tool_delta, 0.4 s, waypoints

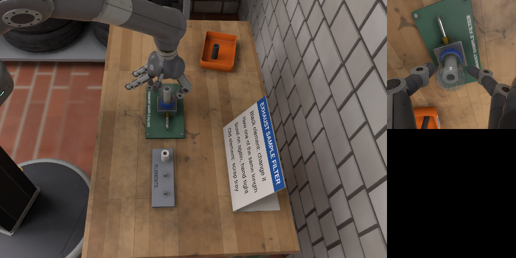R -29 857 696, 0 100 0, -96 0 29, 58, tips 0 -42 175, 30 122 159, 0 40 178, -30 122 160. Camera 1824, 6 84 54, 100 -7 0

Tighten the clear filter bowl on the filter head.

R501501500500500468501t500500500i500503497m500500500r500504496
